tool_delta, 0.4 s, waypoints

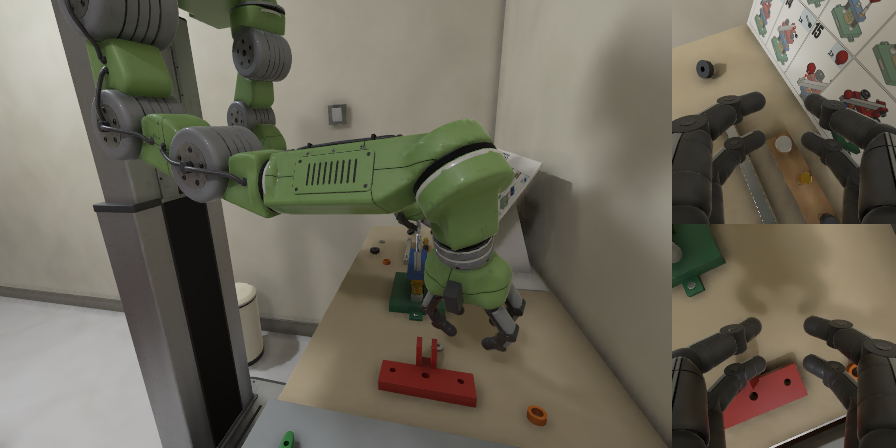R 174 267 377, 28 89 37, 78 1 -62, 33, tips 18 -25 147, 18 24 146, -18 24 146, -18 -24 146. L 234 257 821, 56 62 55, 70 0 -71, 30, tips 19 24 146, 18 -23 147, -18 -23 146, -18 23 146. Base. Camera 345, -2 28 96, 100 6 0

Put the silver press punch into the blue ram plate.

R468589507492515511502t500500500i500501500m500501500r500499500 L500500499500500500501t500500500i500500500m500500500r500500500 B500500500
